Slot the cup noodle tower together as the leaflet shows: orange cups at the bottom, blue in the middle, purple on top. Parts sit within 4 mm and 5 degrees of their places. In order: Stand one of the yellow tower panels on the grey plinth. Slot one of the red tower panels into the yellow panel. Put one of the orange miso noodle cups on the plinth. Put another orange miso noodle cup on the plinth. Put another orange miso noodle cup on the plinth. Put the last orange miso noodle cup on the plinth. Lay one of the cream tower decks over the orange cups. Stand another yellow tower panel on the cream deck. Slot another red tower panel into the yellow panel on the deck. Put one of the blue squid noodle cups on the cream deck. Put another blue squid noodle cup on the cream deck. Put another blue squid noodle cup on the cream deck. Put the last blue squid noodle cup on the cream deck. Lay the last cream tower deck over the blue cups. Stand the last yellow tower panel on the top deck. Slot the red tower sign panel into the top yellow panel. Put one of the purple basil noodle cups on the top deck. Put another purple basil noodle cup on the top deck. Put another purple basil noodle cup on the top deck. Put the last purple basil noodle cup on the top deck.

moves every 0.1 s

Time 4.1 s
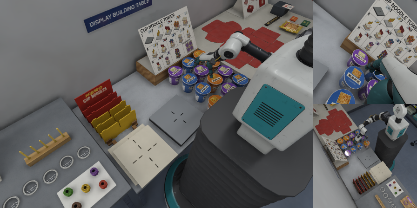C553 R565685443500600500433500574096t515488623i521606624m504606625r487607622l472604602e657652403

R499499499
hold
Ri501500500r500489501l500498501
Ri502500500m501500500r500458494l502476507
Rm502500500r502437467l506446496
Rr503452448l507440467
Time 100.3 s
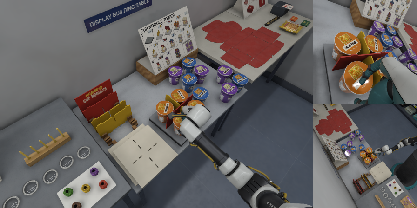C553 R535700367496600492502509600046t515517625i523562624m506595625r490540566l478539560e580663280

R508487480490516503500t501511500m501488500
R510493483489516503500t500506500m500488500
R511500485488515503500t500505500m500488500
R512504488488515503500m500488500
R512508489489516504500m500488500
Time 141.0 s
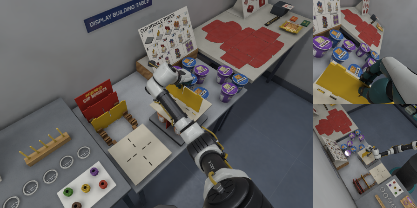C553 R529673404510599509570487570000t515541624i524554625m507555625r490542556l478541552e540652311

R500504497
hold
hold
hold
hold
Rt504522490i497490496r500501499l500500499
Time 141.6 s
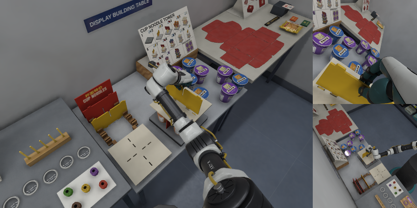C553 R529675403510599507571488569000t515541624i524554625m507555625r490542556l478542552e540652311

R500500499500501500500
R500501499
R500501499
R500500498
R500501498
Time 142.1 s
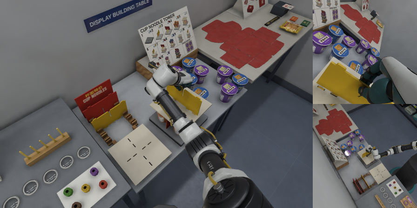C553 R530676403510599506572488569000t515541624i523555625m507555625r490543555l478542551e539652311

R500502499
R500502499
R500502498
R500503498
R500502498
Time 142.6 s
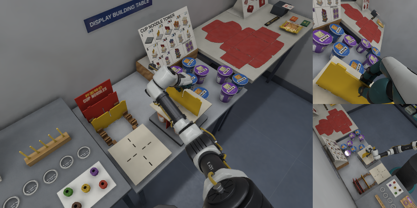C553 R530679403510599506572488569000t515541624i523555625m507555625r490543555l478542551e539653311

R499501498
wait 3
R500499499t503517494i499492497m498491496
R500498499t501506498i500497499m499497499
Rt500499500i500501500m501501500
R500497499t500497500i500503500m501503500
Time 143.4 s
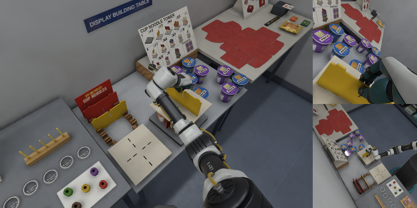C553 R529679403510599506572488569001t515540625i524555625m507556626r490543555l478542551e539653310

R500488499i500504500m501504500
R499478500i499503500
R494472503503496499500t500498500i499501500m500501500r500499502l500499501
R489473507505492498500t500498500m499499500r501496504l501498505
R485480510507489497500i500499500r500499505l501499504
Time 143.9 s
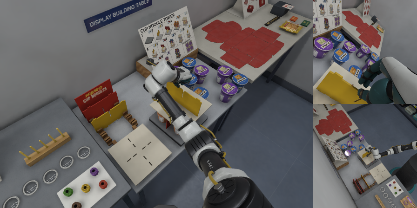C553 R527669405511599511567485572007t514537624i523559625m507559626r490541558l478540552e538651312

R483487511508487497500t501499500r500499503l501498504
R486493509506489498500r500501505l501499504
R491495506504493499500l501500504
R496497502503497499500
R499498499r500500502
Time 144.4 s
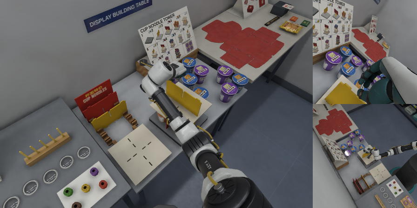C553 R521665410512597522554475580007t515536624i523558625m507558625r490541564l479539559e537652312

hold
Rr500499501
hold
B499498503
B498494508
B497489514
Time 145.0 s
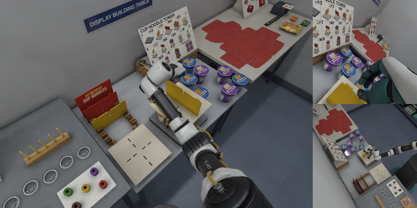C553 R520665411512597522553475581007t515536624i523558625m507558625r490540566l479539559e537652312

B496484520
B494480527
B493476533
B492471538
B491468542
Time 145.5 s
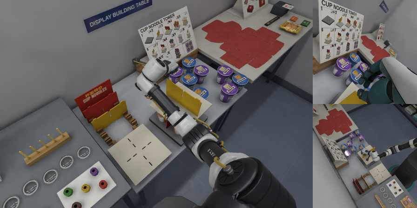C553 R511665417509597523544475586007t515536624i523558625m507558625r490540566l479539559e538652321

B491464547
B490461551
B489460553
B489458555
B489456558
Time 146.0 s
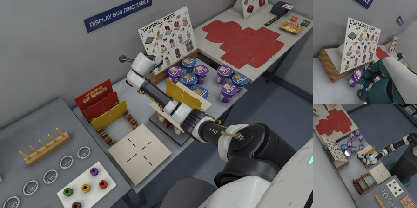C553 R492665426505597525527475593007t515536624i523558625m507558625r490540566l479539559e537652338

B489456558
B489456558
B489456557
B489458555
R499498498 B489459554
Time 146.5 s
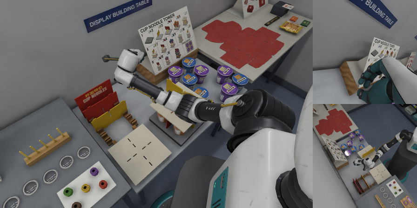C553 R469665432499597525506475597007t515536624i523558625m507558625r490540566l479539559e532652355

B490462551
B491465546
B492468542
B492471538
B493475533
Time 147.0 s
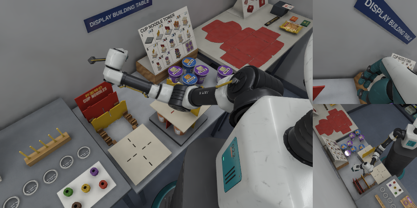C553 R450665433495597525489475596007t515536624i523558625m507558625r490540566l479539559e526652368

B494480527
B496485521
B497489515
B498494508
hold
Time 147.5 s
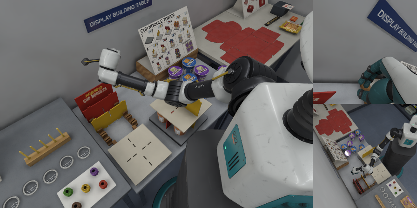C553 R442665432493597524482475595007t515536624i523558625m507558625r490540566l479539559e523652373

hold
hold
hold
hold
R497509494501496501500t500495500i501504500m500504500
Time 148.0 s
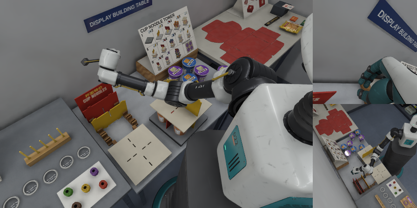C553 R442665432493597524482475595007t515536624i523558625m507558625r490540566l479539559e523652373

R492521488503491501500
R487533482504486501500
R484540479505483502500
R483543478506482502500
R483545478506482502500
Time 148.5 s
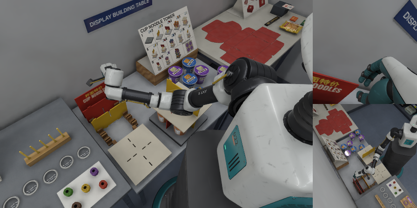C553 R434684423485595529459467585016t515531624i524562625m507562626r490540566l479539559e529659365

R484544479505482503500
R486540480505483503500
R489531484504487502500
R492520489502491502500
R495509494501495501500
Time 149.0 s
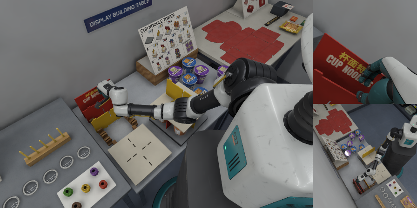C553 R427703415475592531441460570016t515531624i524562625m507562626r490540566l479539559e531663359

hold
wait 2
R501498499
R501499499
R500506499500500501500
R499513499
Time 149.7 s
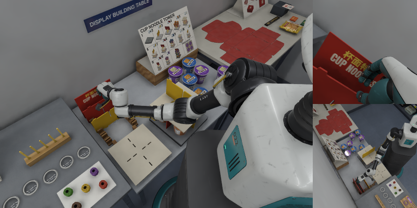C553 R426705414473591530439459568016t515531624i524562625m507562626r490540566l479539559e530663359

R498517500
R498517501
R499514501
R499510500
R500505499
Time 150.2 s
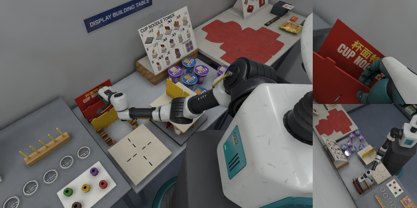C553 R425715415473591530439459568016t515531624i524562625m507562626r490540566l479539559e527661358

hold
hold
hold
hold
R501498500501500500500t500505500i500495500m500494500
R501499501
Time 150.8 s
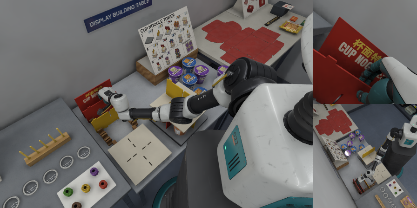C553 R425716415473591531439459568011t515533624i524560626m507559626r490540566l479539559e526661358

Rt500505500i499494500m500494500
R500497500t500505500i499494500m499494500
R501497499t500505500i500494500m500494500
R501496499t500501499i500498499m500498499
R501489499t501508497i499497498m500497497r500500499l500500499
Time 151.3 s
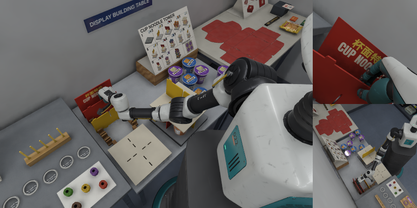C553 R425715415473591531439459568002t515536625i524553626m507554626r490540566l479539559e526661358

R501479500t501515494i498495497m499495496r500500497l500500497
R503471499497501497500t502518493i498493497m499493496
R505465496494501494500t502516494r500500497l501500497
R504461492493500494500m499492496r500500497
R503458490494500494500r500500497l500501498
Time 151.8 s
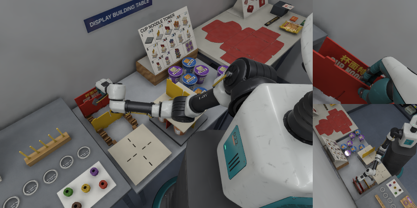C553 R426700414478595524437467571000t515539624i523553625m506553624r490540561l479539555e529662360

R499454487497501496500r500500497l500500498
R494450484
R490452479499501499500m500494497r500501497l500501498
R486454475499501499500
R485458471498500498500
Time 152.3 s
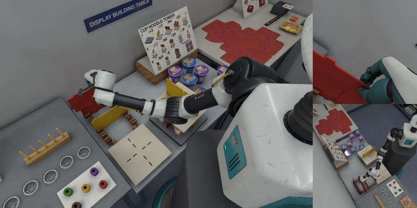C553 R422674403483596521437473573000t515539624i523553625m507553624r491541557l479541552e521659357

R484461467498499498500r499501499l500501499
R483464466498499498500
R482466465497499498500
R482465464497498498500r500502499
R483466464497498498500
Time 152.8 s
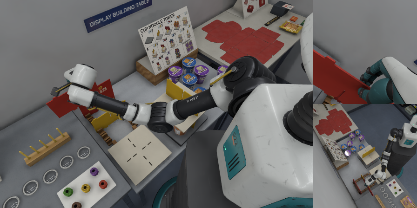C553 R412655384486598516434479572000t515539624i523553625m507553624r490543556l478542551e505651344

R485466464497498498500
R485465465498497498500
R486465465498497498500
R488467468498498498500
R492474474
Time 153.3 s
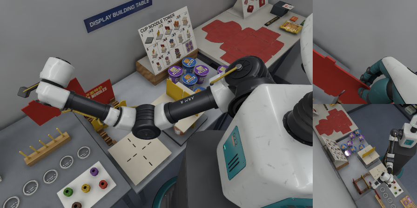C553 R404638366489599511430485570000t515539624i523553625m507553624r490543556l478542551e493639331

R495483483500499499500
R498490491
hold
hold
hold
hold
